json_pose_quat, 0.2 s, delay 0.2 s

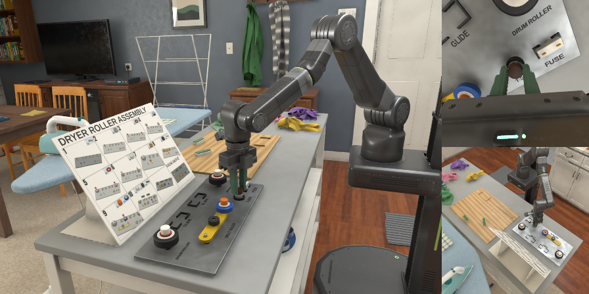R 473 487 44, 0 0 -100, -46 -89 0, 23. Base. Camera 183 1329 484, 36 -88 -33, -93 -36 -4
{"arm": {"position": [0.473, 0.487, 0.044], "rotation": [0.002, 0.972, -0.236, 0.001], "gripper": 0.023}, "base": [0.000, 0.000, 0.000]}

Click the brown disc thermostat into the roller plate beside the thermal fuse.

{"arm": {"position": [0.474, 0.486, 0.040], "gripper": 0.000}}
